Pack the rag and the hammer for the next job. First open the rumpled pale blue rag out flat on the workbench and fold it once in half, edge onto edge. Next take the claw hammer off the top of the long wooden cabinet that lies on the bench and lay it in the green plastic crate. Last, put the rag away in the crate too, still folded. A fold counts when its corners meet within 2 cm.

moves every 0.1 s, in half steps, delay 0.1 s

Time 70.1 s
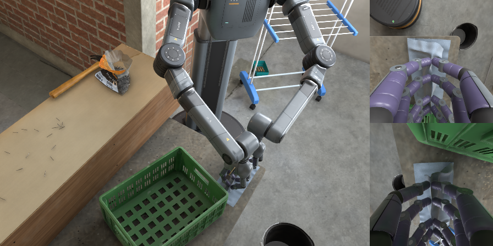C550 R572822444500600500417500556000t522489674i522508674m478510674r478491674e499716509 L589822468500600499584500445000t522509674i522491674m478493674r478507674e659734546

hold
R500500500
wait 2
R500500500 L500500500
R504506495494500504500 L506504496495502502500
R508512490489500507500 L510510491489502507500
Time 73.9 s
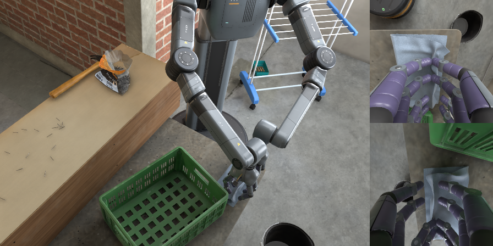C550 R578830438496600494417500556031t522474675i522525676m478525676r478474675e510721509 L593833464493599489583500444000t522509674i522492674m478493674r478507674e662739550

R500506506511500493500t500504500i500496500m500496500r500504500
R497504503t500507500i500494500m500494500r500506500
R499500502t500503500i500498500m500499500r500501500
Rt500504499i500493498m500493498r500506498
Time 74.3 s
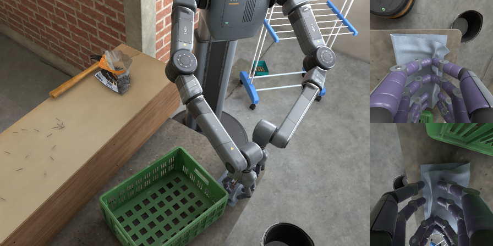C550 R578831439500600500417500556021t522480676i522520676m478520676r478479675e510723509 L592833464493599489583500444000t522509674i522492674m478493674r478507674e662739550

R499502502t500504500i500495500m500496500r500504500
Rr500503501
Rt500503501i500497501m500498501r500502501
Rt500504500i500496500m500496500r500504500
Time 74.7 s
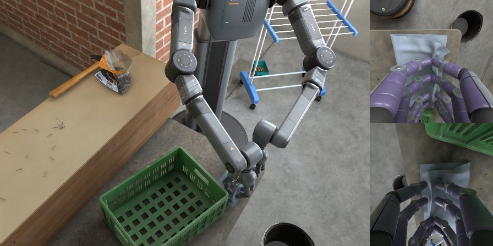C550 R577832440500600500417500556012t522484676i522515676m478516676r478482676e510723509 L592833464493599489583500444000t522509674i522492674m478493674r478507674e662739550

Rt500505500i500495500m500496500r500505500
Rt500505500i500495500m500496500r500504500
Rt500504500i500495500m500496500r500504500
Rt500505500i500495500m500496500r500505500
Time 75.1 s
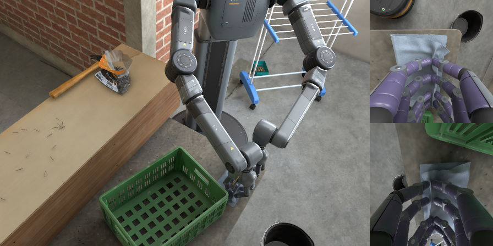C550 R578832440500600500417500556002t522489676i522510676m478512676r478487676e510723509 L592833464493599489583500444000t522509674i522492674m478493674r478507674e662739550

R498502499t500505500i500495500m500496500
R497506501t500506499i500494499m500496500r500505500 L500502500
R499508502t500502499i500497499m500495500r500505500
R499510502m500494500r500506500 L500502500
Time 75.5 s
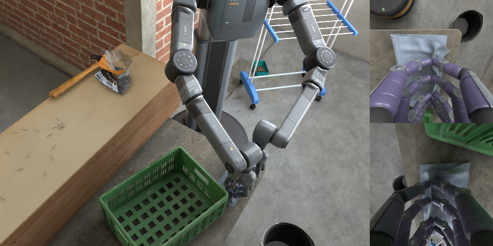C550 R577833440500600500417500556000t522491677i522510677m478509677r478490677e510724509 L592833464493599489583500444000t522509674i522492674m478493674r478507674e662739550

Rm500493499r500508499 L502502501
R500502500t500506498i500493497m500493497r500507497
Rt500511496i500486494m500486493r500514493
R500502500t500516493i500479490m500479489r500521489
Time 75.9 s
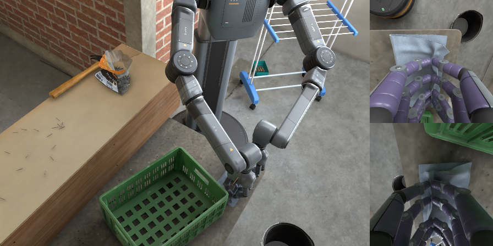C550 R577834440500600500417500556000t522490677i522509677m478509678r478491678e510724510 L593833464493599489583500444000t522509674i522492674m478493674r478507674e662739550

Ri500478489m500478488r500522488
Rm500478489r500522489
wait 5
L499502502
R500502500m500479490 L500504500t500490496m500513494
R505502498t500510494i500485492m500486492r500515492 L505504498t500494498i500510496m500508497r500493497
R511502493t500504497i500494496m500494496r500506496 L508504495t500502500i500500499m500499500r500502500
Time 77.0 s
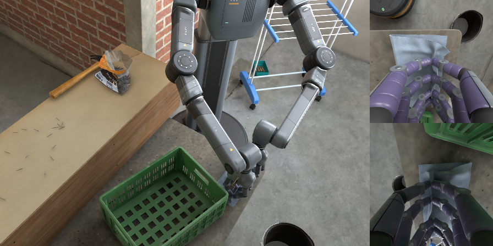C550 R577834440500600500417500556000t522491677i522509677m478509677r478491677e511724510 L593833464493599489583500444000t522508674i522491674m478493674r478507674e662739550

R513502492t500491499i500509499m500509499r500491499 L512504491t500513501i500487501m500486502r500514502
R512502491t500497500i500503500m500503500r500497500 L513502492t500508502i500493502m500492502r500508502
R511500493t500489500i500512500m500512500r500488500 L513502492t500516502i500486502m500486502r500514502
R509494493t500484500i500516500m500516500r500483500 L513498494t500519502i500485501m500487501r500513501
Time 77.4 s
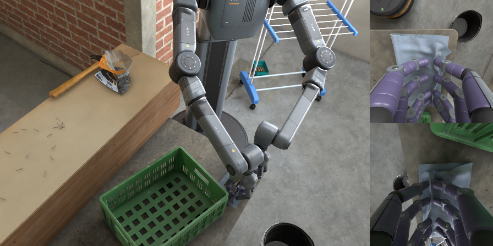C550 R580834438500600500417500556008t522486676i522513675m478513676r478487676e515725510 L595834462493599489583500444011t522515674i522484675m478484675r478516675e662739550

R506468494t500482500i500514500r500483500 L508472495t500521501i500484500m500489500
R504438495t500492500r500491500 L503444497t499515500i500488500
R503424499 L501428498t500501500i500498500
R501430503t500502500 L500430500t500494500i500502500
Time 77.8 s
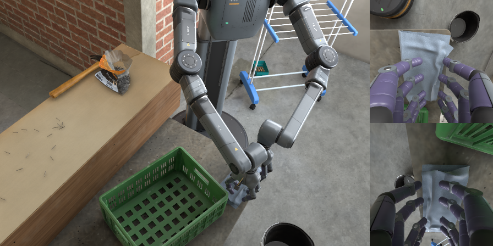C550 R581825437500600500417500556039t522470676i522528676m478528676r478471676e512719508 L596826461493599489583500444050t522537676i522468676m478472676r478528676e666735550

R500458500 L500456500t500492500i500504500
R500486500
Li500501500
hold
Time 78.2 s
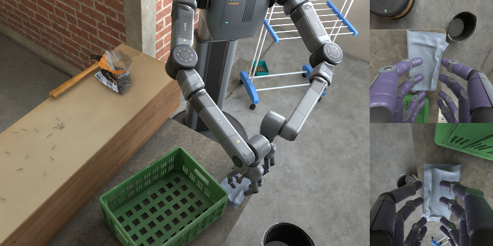C550 R581818437500600500417500556038t522471676i522528676m478529676r478471676e510717507 L597818461493599489583500444039t522529676i522471676m478471676r478528676e667733550

R500504500t500502500i500498500m500498500r500503500 L500502500499502502500t500497500i500502500m500502500r500498500
R502516505500502500500t500503499i500495499m500495499r500505499 L503512497494504504500t500497499i500505499m500506498r500494498
R507532509500506500500t500503500i500497500m500497500r500503500 L507526492488504509500t500497500i500503500m500503500r500496500
R509542510500508500500i500497499m500497499r500503499 L510536491486506510500i500503499m500503499r500496499
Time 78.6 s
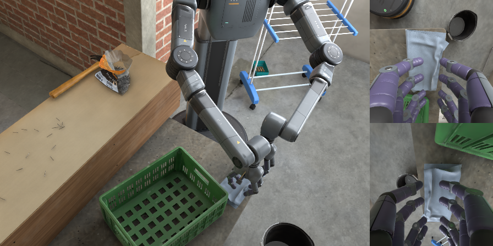C550 R581819437500600500417500556034t522473676i522527676m478527676r478473676e511718508 L597819460491599487582500443035t522527676i522473676m478473676r478526676e668734551

R507542511500506500500t500505499i500493498m500493498r500508498 L510536489486506510500t500494499i500507498m500507498r500493498
R504538508500504500500t499500500i500499500m500499500r500501500 L505534491489504507500t500499500i500501500m500501500r500499500
R501532504t500504499i500494499m500494499r500506499 L503530497494502504500t500496499i500506499m500506499r500494499
R499530502t500500501i500502502m500502502r500498502 L500528500t500501501i500498502m500498502r500503502
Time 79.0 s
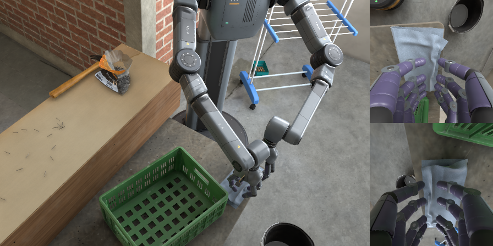C550 R583829439500600501420500560026t522476675i522522675m478522675r478478675e515723509 L598828458484596479580500440026t522523675i522478675m478478674r478521675e670739555

R498526499t500503499i500496499m500496499r500504499 L500526500t500497500i500503500m500503500r500497500
R502516501t500499501i500503501m500503501r500497501 L500516500t500502501i500497501m500497501r500504501
L502506501
R500498500 Lm500497501
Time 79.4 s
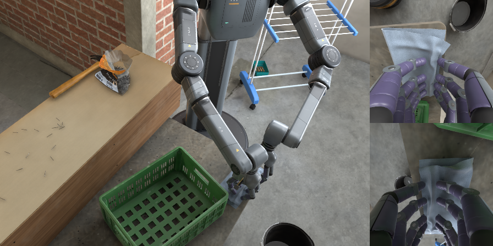C550 R583834439500600501420500560024t522478675i522521675m478521675r478479675e517725510 L598832458483596478580500440025t522522676i522478675m478479675r478521675e669740555

Lt500499500i500500501m500499500r500499500
Rt500504499i500495499m500495499r500505499 Lt500495499i500506499m500506499r500494499
Rt500503500i500498500m500498500r500503500 Lt500497500i500503500m500503500r500497500
Rt500505500i500496500m500496500r500504500 Lt500496500i500504500m500504500r500497500
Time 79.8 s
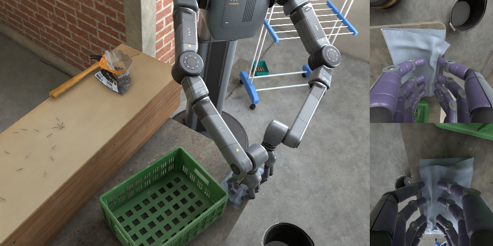C550 R583833439500600500420500560023t522479676i522521675m478521675r478479675e516725510 L598832458483596478580500440022t522521676i522480675m478480675r478520675e669740555

Rt500499500i500501500m500501500r500499500 Lt500498499i500503499m500502499r500497499
Rt500504498i500494498m500494498r500506498 Lt500493498i500510497m500509497r500490497
Rt500501500i500498500m500498500r500502500 Lt500498500i500502500m500502500r500498500
Rt500503499i500497499m500497499r500503499 Lt500495499i500507498m500507498r500494498
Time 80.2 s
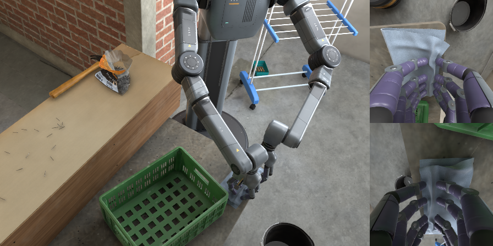C550 R583833439500600500420500560016t522482675i522518674m478518674r478483675e516725510 L598832458483596478580500440010t522515674i522486674m478485674r478514674e669740555

Rt500506498i500492497m500492497r500508497 Lt500491497i500512496m500512496r500489496
Rt500511496i500485494m500485494r500516494 Lt500493498i500510497m500510497r500491497
Lt500498500i500503500m500503500r500497500
Rt500494503i500508504m500507504r500492504 Li500500501m500499501r500501501
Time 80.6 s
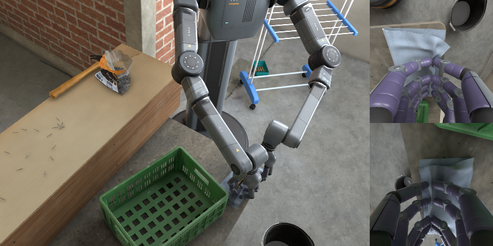C550 R583833439500600500420500560000t522490672i522508671m478510672r478491672e516725510 L598832458483596478580500440000t522511674i522492673m478492672r478508672e669740555

Rt500494503i500507504m500506504r500494504 Li500502500m500501500r500499500
Rt500500501i500499500m500498500r500502500 Lt500494498i500507497m500507498r500493498
Rt500509497i500487495m500488495r500513495 Li500508496r500492497
Rt500501501i500500502m500500501r500499501 Li500507497r500493498
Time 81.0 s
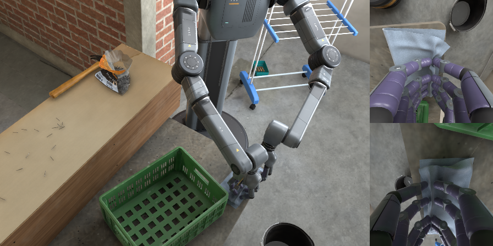C550 R583833439500600500420500560006t522487675i522511674m478512674r478489674e516725510 L598832458483596478580500440000t522510674i522491674m478492673r478508673e669740555

Rt500500501i500501502m500499501r500501501 Lt500496499i500505498m500504499r500496499
Rt500505498i500494498m500492497r500508497 Lt500498500i500503500m500502500r500498500
Rt500511495i500486493m500484493r500516493 Lt500497499i500504499m500503499r500497499
Rt500510496i500487494 Lt500492497i500511496m500509496r500491496
Lt500489496i500515494m500513494r500486494
Lt500489495i500515493m500513494
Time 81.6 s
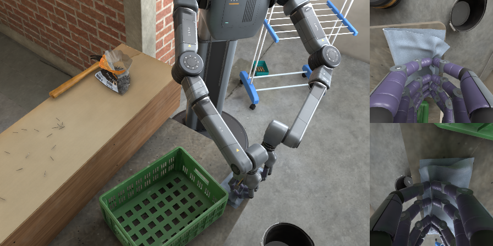C550 R583833439500600500420500560000t522490674i522509674m478510674r478491674e516725510 L598832458483596478580500440000t522510675i522492675m478493674r478507674e669740555

Ri500487494m500485494r500515494 Lm500513494
Lt500489495m500514494r500487494
hold
Ri500486494
Rm500484493
Rr500516493
hold
Rt500510496
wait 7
R494480504 L494480504
R488460509 L488460509
R484448509 L486450510498500499500
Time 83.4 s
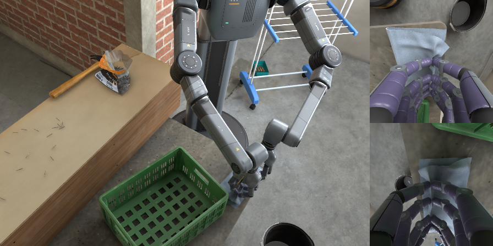C550 R582829440500600500420500560000t522491675i522509674m478510675r478491675e512722509 L597828459483596478580500440000t522510675i522492674m478493674r478507674e671739555

R480448514e454460492 L480450514
R472442520501500498500e441458493 L472442520
R463436525 L465436526
R458432529 L459434530
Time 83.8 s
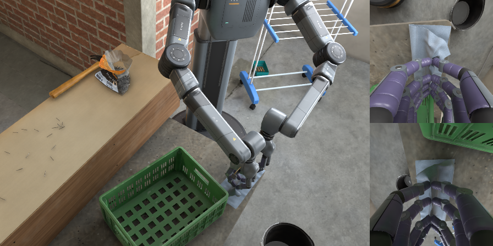C550 R576817444501600499420501560000t522491675i522509674m478510675r478491675e499713508 L592816463483596477580500440000t522510675i522492674m478493674r478507674e674735555

R457432531 L459432532i500515493
R457432531 L461432533
R459434532 L461434531
R459436530 L459438530
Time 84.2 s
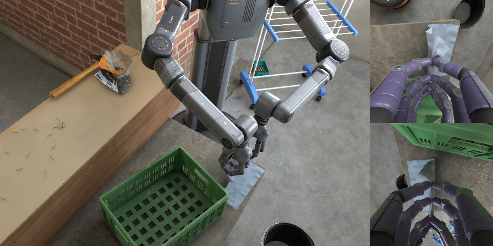C550 R567802451501600499420502560000t522491675i522509674m478510675r478491675e484705511 L583801470483596477580499440000t522510675i522492674m478493674r478507674e675731554

R459440530 L458442529
R460446528 L460446528
R463452527 L462452529
R463456525 L463456527
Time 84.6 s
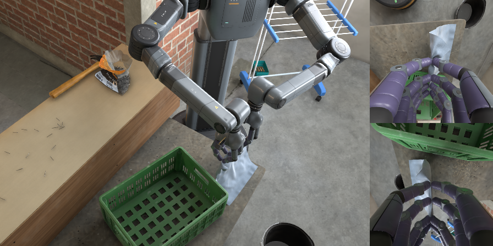C550 R558790458501600499420502560000t522491675i522509674m478510675r478491675e472700516 L574789476483596477580499440000t522510675i522492674m478493674r478507674e673728551

R463458525 L463458527
R463458527 L461456526
R463456527 L461456526
R463456527 L463454527
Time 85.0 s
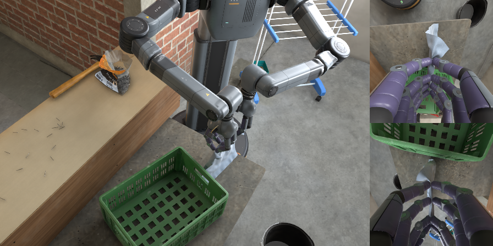C550 R550781464501600499420501560000t522491675i522509674m478510675r478491675e462697521 L566779482483596477580500440000t522510675i522492674m478493674r478507674e670725548

R465460526 L468460525
R479474516 L479474516
hold
R501500498
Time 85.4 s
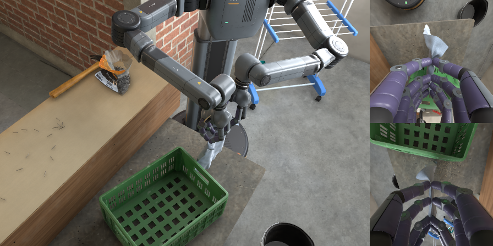C550 R545775468501600499420501560000t522491675i522509674m478510675r478491675e457695525 L561773486483596477580499440000t522510675i522492674m478493674r478507674e668723546

hold
hold
hold
hold
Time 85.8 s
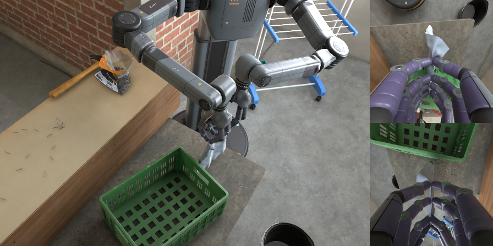C550 R545775467501600500420501560000t522491675i522509674m478510675r478491675e458695525 L561774486483596477580500440000t522510675i522492674m478493674r478507674e668723546

R499498502
L500500500
hold
R500500500
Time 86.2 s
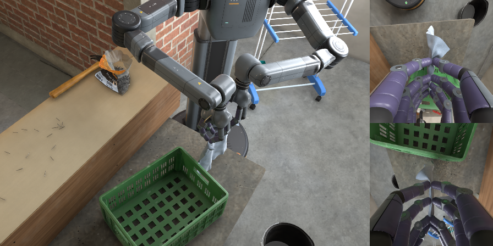C550 R545775467501600500420501560000t522491675i522509674m478510675r478491675e457695525 L561774486483596478580500440000t522510675i522492674m478493674r478507674e668723546

hold
hold
hold
hold
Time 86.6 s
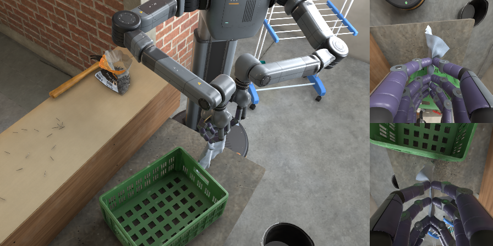C550 R545775467501600500420501560000t522491675i522509674m478510675r478491675e457695525 L561774486483596477580500440000t522510675i522492674m478493674r478507674e668723546

hold
hold
hold
hold
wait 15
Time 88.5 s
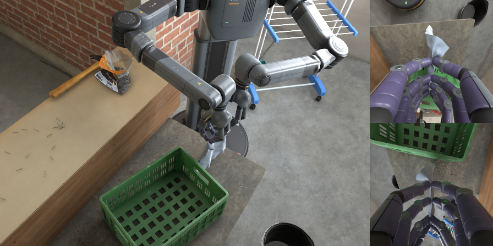C550 R545775467501600500420501560000t522491675i522509674m478510675r478491675e457695525 L561774486483596477580500440000t522510675i522492674m478493674r478507674e668723546

hold
hold
hold
hold
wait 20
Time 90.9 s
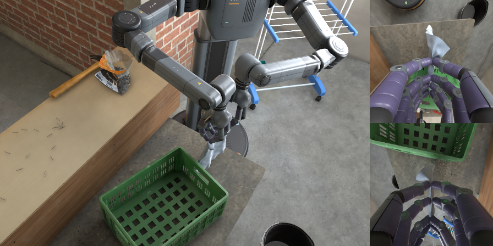C550 R545775467501600500420501560000t522491675i522509674m478510675r478491675e457695525 L561774486483596477580500440000t522510675i522492674m478493674r478507674e668723546

hold
hold
hold
hold
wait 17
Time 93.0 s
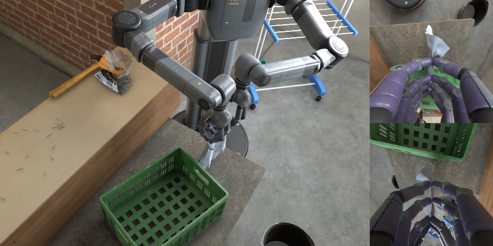C550 R545775467501600500420501560000t522491675i522509674m478510675r478491675e457695525 L561774486483596477580500440000t522510675i522492674m478493674r478507674e668723546

hold
R521528484e524502481 L521528484
R539556467e547510464 L539556469
R547564464 L548564462
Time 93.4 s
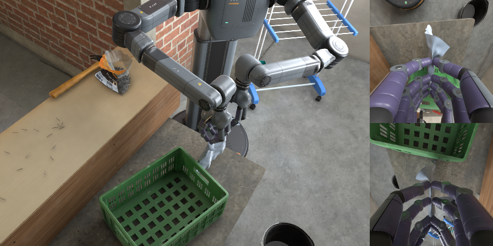C550 R548779465501600500420501560000t522491675i522509674m478510675r478491675e463696521 L564778484484596477580499440000t522510675i522492674m478493674r478507674e669725547

R546558466498500499500 L547560464
R546556466496500499500 L544556467
R546560468494500498500 L544558467
R548562466 L546560466
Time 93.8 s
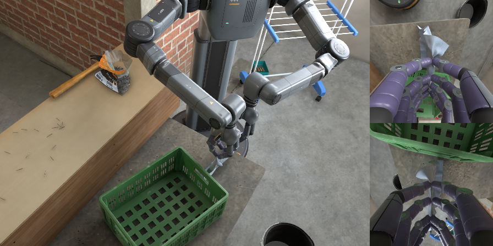C550 R557791458501600500420501560000t522491675i522509674m478510675r478491675e471700516 L572790476483596478580500440000t522510675i522492674m478493674r478507674e672728550

R551562465497500497500 L549560464
R553562466497500497500 L551560465
R551558470494500498500 L551558465
R549554471494500498500 L548554468
